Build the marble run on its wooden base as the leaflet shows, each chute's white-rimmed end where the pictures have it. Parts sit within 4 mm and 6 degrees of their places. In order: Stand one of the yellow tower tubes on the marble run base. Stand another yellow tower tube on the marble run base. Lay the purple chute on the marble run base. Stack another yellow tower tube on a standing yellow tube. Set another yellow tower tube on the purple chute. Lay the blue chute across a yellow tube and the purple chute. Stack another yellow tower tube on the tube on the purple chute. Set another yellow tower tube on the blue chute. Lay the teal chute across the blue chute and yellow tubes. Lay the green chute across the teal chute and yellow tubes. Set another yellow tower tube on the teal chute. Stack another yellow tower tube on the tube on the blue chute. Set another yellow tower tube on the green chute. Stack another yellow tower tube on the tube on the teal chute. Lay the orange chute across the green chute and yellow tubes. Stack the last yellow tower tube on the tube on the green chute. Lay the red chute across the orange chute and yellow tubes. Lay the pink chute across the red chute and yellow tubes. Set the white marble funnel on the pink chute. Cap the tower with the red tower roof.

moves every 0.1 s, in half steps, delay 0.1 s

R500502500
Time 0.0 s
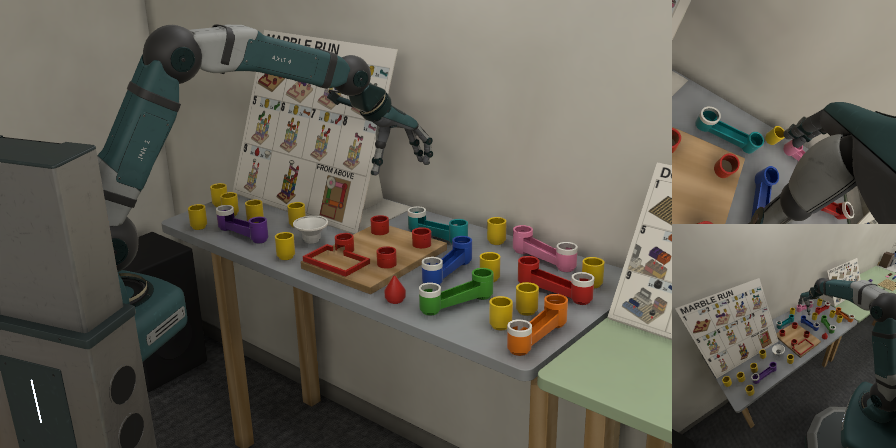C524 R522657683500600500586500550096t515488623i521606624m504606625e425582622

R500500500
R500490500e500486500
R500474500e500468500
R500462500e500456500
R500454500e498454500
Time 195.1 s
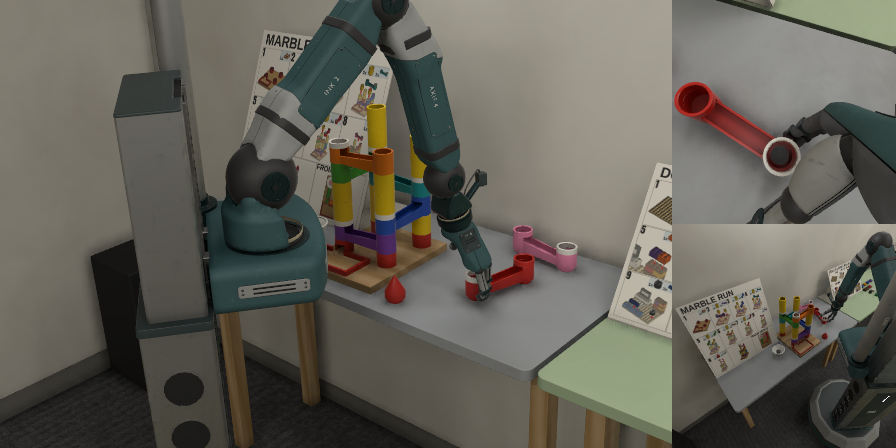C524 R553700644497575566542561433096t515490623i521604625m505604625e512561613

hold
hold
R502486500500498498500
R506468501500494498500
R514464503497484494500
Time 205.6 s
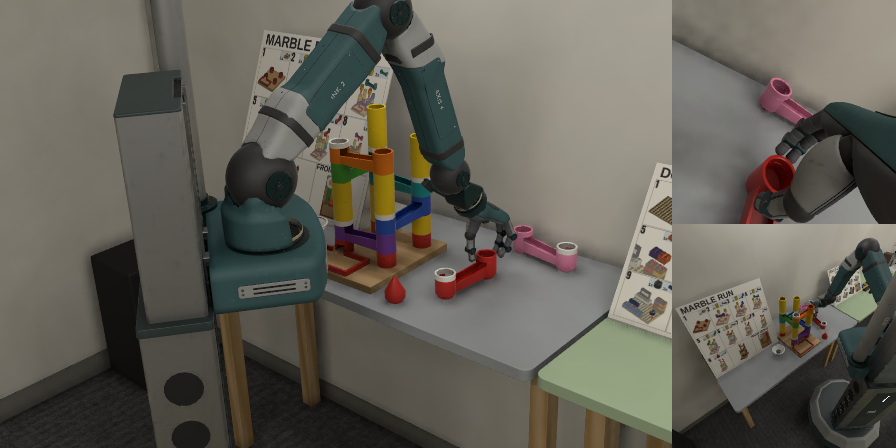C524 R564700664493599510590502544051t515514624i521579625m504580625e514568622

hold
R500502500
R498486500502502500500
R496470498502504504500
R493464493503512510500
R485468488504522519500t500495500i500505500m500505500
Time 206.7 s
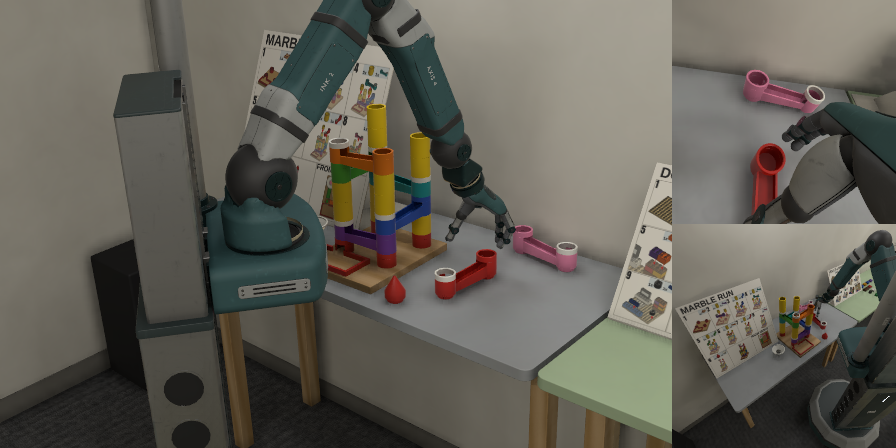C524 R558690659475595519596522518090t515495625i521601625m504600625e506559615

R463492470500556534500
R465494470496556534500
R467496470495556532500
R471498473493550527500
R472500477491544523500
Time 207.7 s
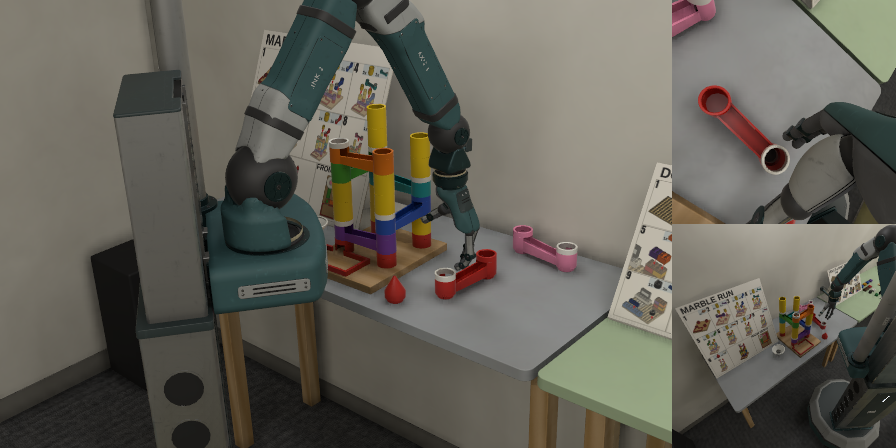C524 R541685647462580546554560441096t515490624i521603625m504604626e500553610

R498504498500502502500
hold
R500504500500500500500
R500506500
R500522500
R502540500
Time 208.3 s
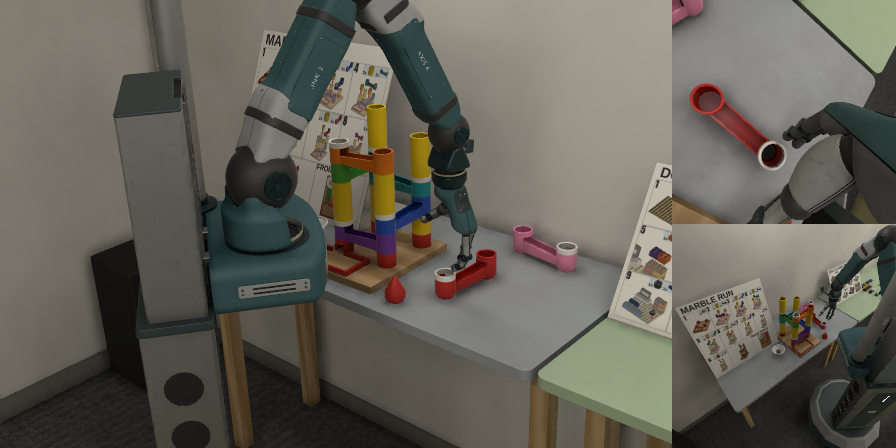C524 R540685646462580546551560438096t515490624i521603625m504604626e500553610

R502552500
R500554500
R498550500
R500542500
R500530500
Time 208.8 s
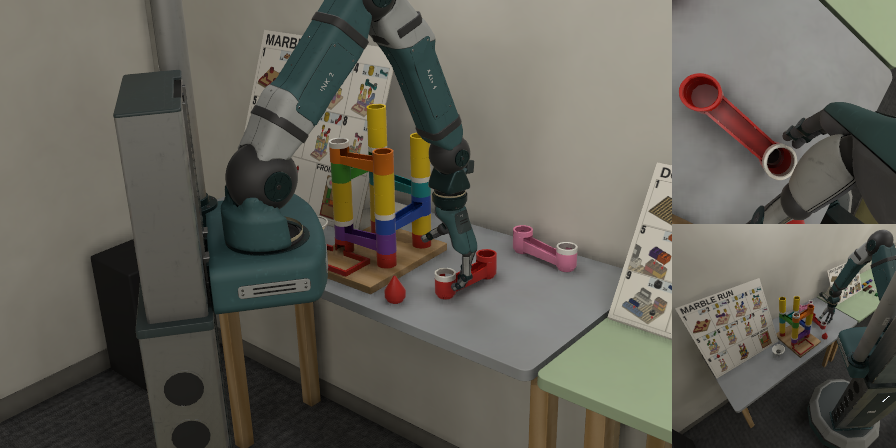C524 R540696646462580546551560438096t515490624i521603625m504604626e508560615

R498518500
R493508505500502500500
R489504511500506500500
R488504517500514500500
R488504519500520500500
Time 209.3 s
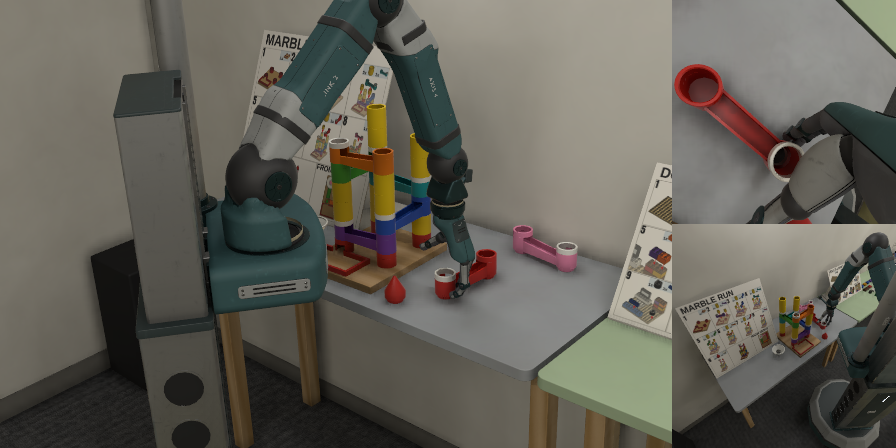C524 R539700647463580547550560437096t515490624i521603625m504604626e509562617

R488504519500520500500
R490504515500518500500
R493504511500514500500
R495504510500512500500
R500504504
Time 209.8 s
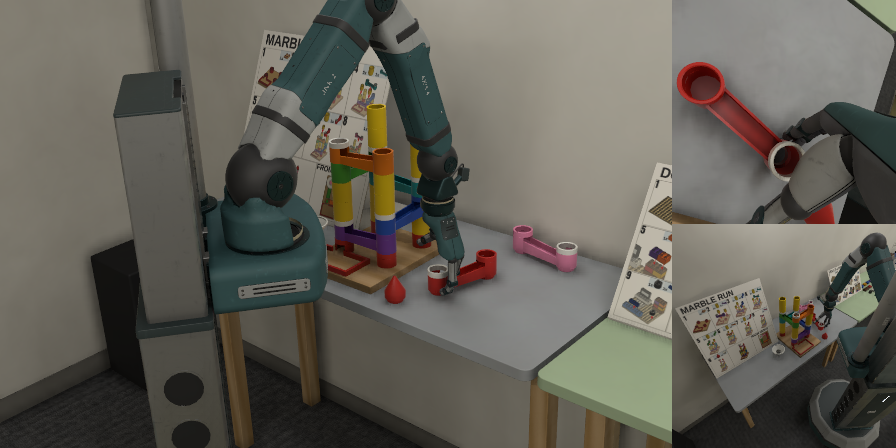C524 R537700652471580553539560430096t515490624i521603625m504604626e507562620

R502504500500502500500
R502504498
hold
hold
R500484498
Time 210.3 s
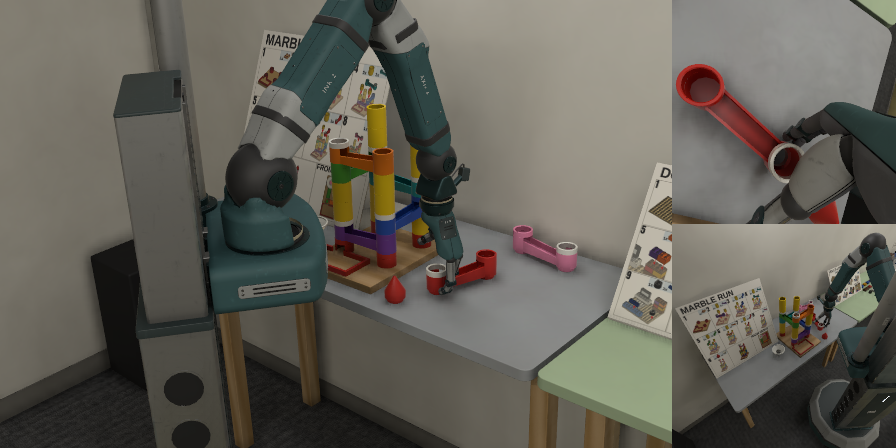C524 R537700652472580553537560429096t515490624i521603625m504604626e507562620

R500464498
R504452502502494498500
R509454507505484494500
R519470514507470489500
R526488519510460483500t500508501i500496500m500495500
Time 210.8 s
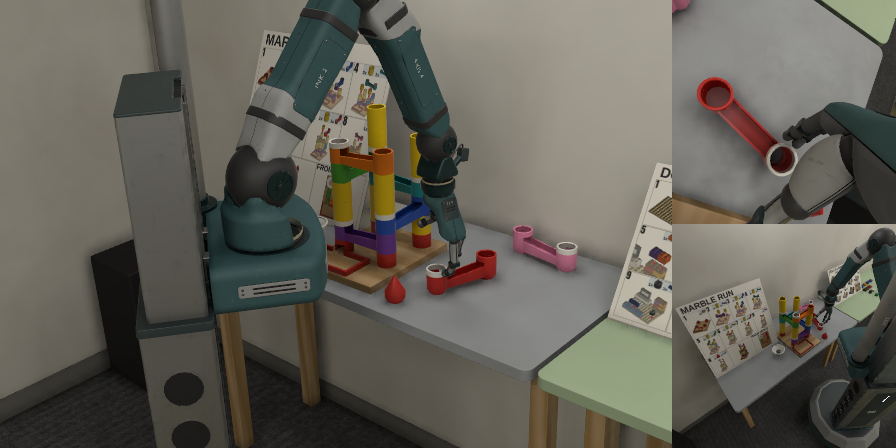C524 R538690653471580553544560434096t515490624i521603625m504604626e502556616

R534498524510450477500t500514501i500489500m500489500
R538500524509442473500m500489500
R540500522505438468500t500510500i500494499m500489500
R540498520504438464500t500509500i500493499m500488500
R540498518502440462500t500501500i500499500m500499500
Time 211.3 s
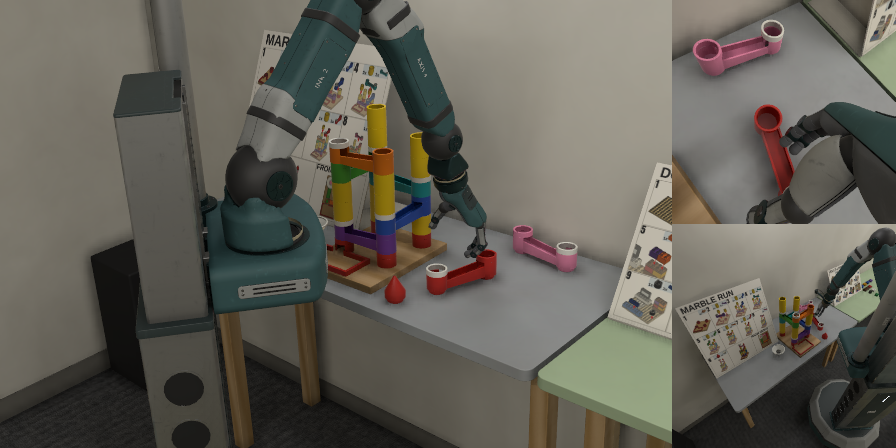C524 R547688659465584542582549471072t515505625i521592626m504591626e502556615

R540500516498442462500t500508500i500494500m500498500
R543500515496444461500t500502500i500496500m500496500
R541498512494448461500i500496500m500495500
R535498508492456465500t500501500i500496500m500495500
R530500505491464469500t500507499i500496500m500499499
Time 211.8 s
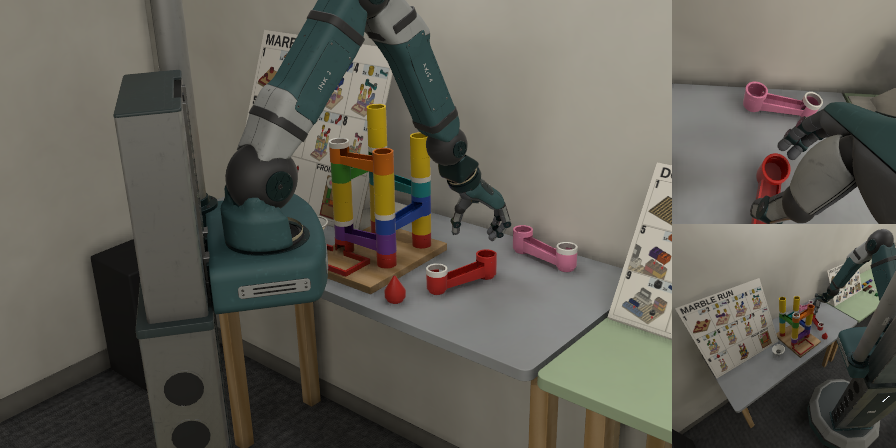C524 R559687663480595524597516518059t515510625i521585626m504584626e505558616

R526508503493472475500t500501500i500498500m500499500
R520518502494478479500t500506499i500495499m500497499
R512526501497488488500t500497500i500501500m500499500
R504530500499494494500i500501500
R500522500
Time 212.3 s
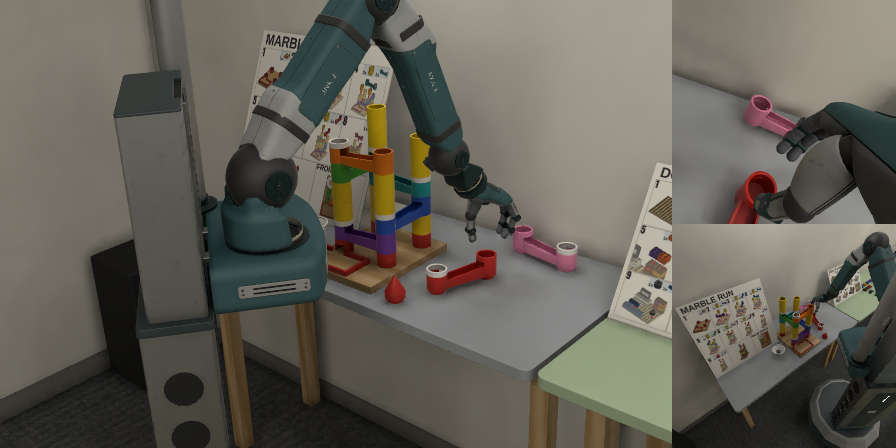C524 R565690663493598516593500537052t515514624i521581625m504581625e508561617

hold
hold
R498520500
R498534500
R500540500
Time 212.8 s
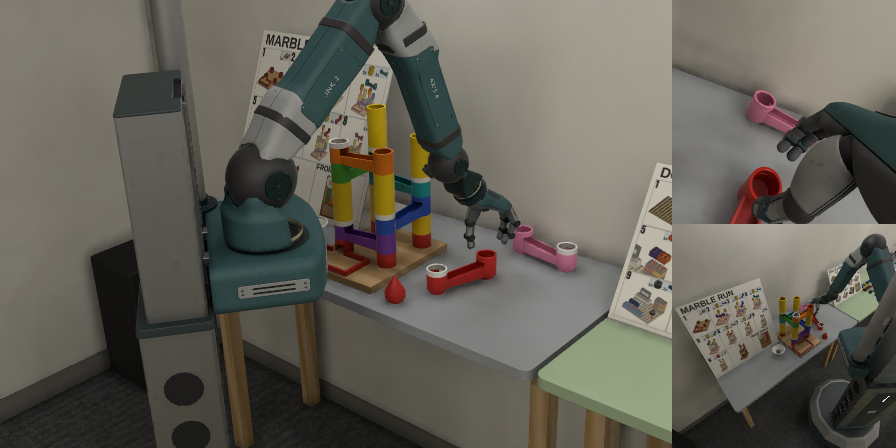C524 R564694663494599516593500537055t515512624i521582625m504582625e510563619

R500536500t500501500
R500528500t500506500i500496500m500498500
R500518500t500505500i500495500m500496500
R500510500t500507500i500492500m500492500
R500508498t500506500i500496500m500497500
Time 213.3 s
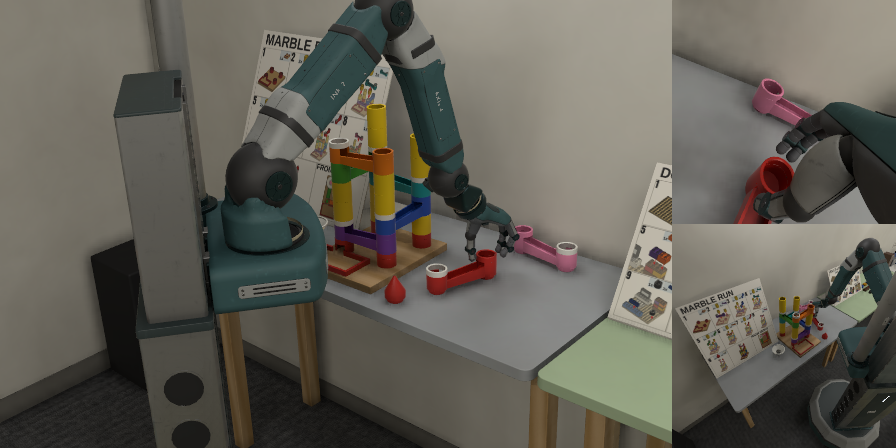C524 R564700663494599516593500537048t515516624i521578625m504579625e514568621

Rt500503500i500496500m500496500
R500506500t500504500i500495500m500495500
Rt500504500m500495500
Rt500501500i500499500m500496500
Rt500508499i500495499m500499500
Rt501516497i500490498m500497499
R500502500t502521495i499487497m500495498
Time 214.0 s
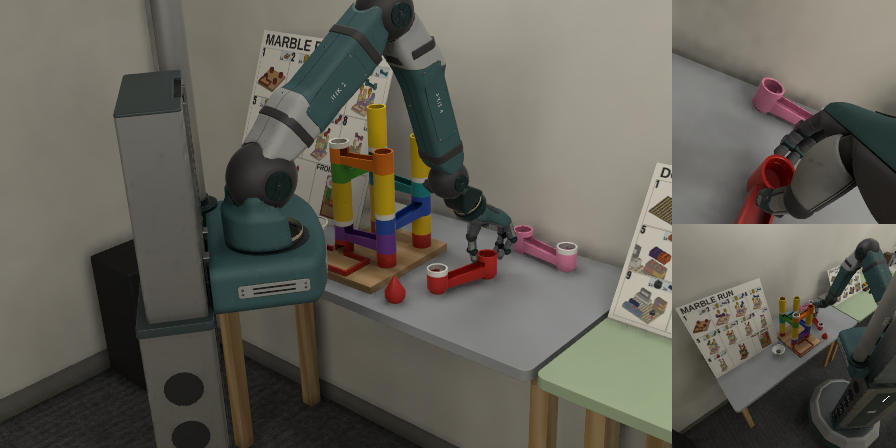C524 R564701663494599516593500537037t515520625i521572626m504572625e515569622

R500486500t502519495
R500466502t502519495i499486497m500493498
R497442510500498500500t501517496i500487497
R494424519500496500500t501516496
R487412527500494500500i499488497
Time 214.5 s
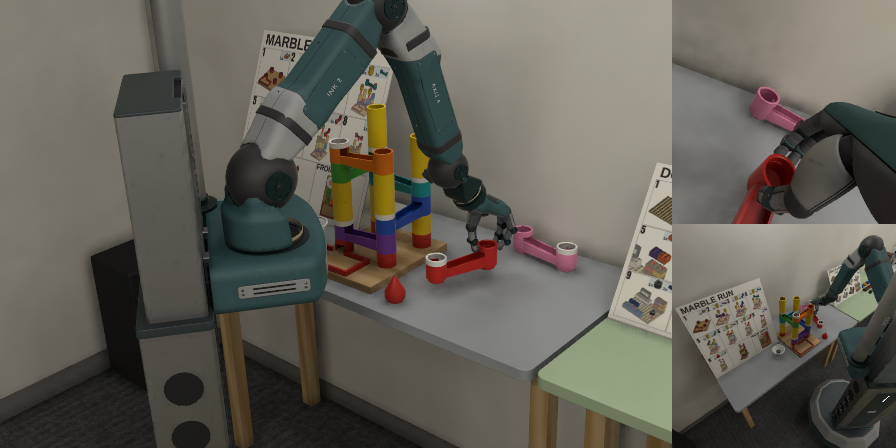C524 R564693664494599516593500538034t515523624i521572625m504572625e510564619

R481406530500492500500t501515497i499489498m501495499
R478404534500492500500i499490498
R478404534500490500500
R476404536498490500500t501515497
R474404533498488502500t501514497i499491498
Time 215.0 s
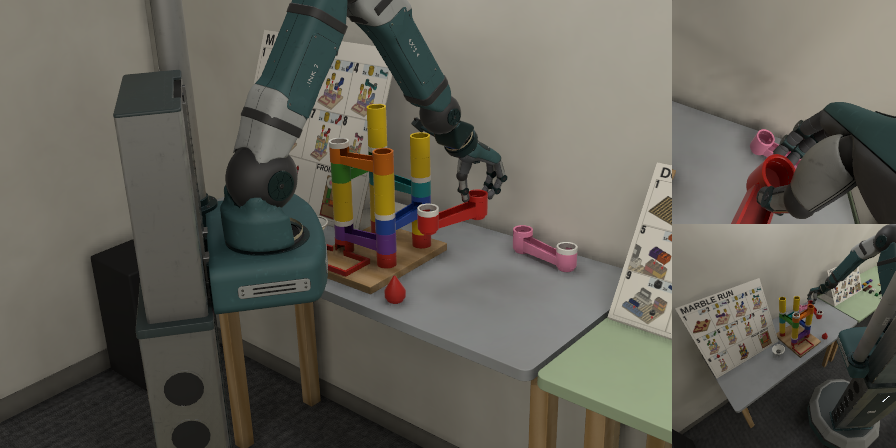C524 R560671671493599516590499543035t515522624i521571625m504572625e494550611

R468406533496486502500t501513497
R463408530494486501500m500496499
R458410532494484501500
R454412535494482501500
R451420541496482502500
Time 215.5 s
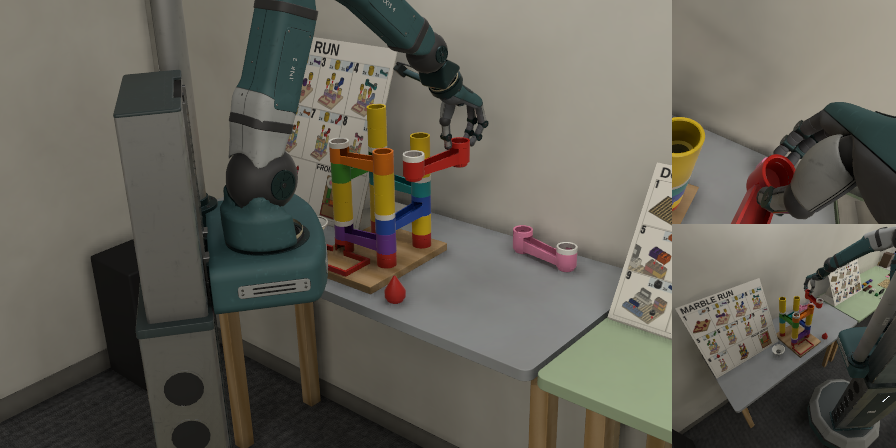C524 R551642679491599511583502555035t515522624i521571625m504572625e480543603

R449432549498484502500t501514497
R450448553502488502500
R454466553506490501500m501495499
R461494546506494501500
R468516537506496503500
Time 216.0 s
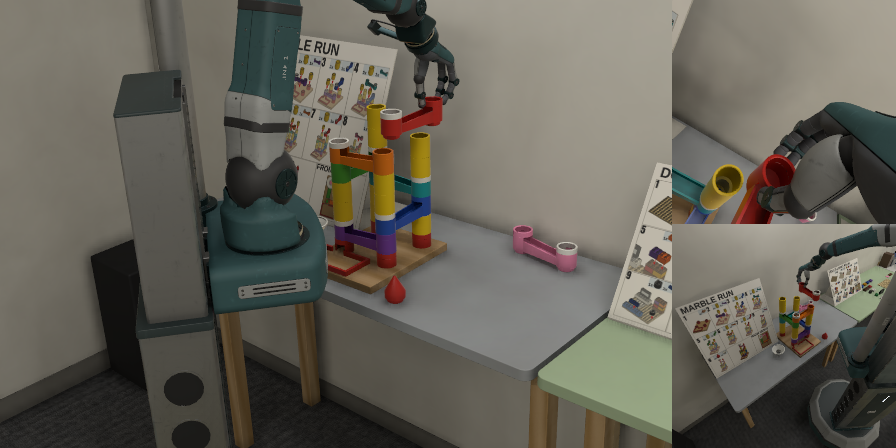C524 R539625691490599509575502566035t515522624i521571625m504572625e473542600

R479528524
R487530511502498500500
R494520503
hold
hold
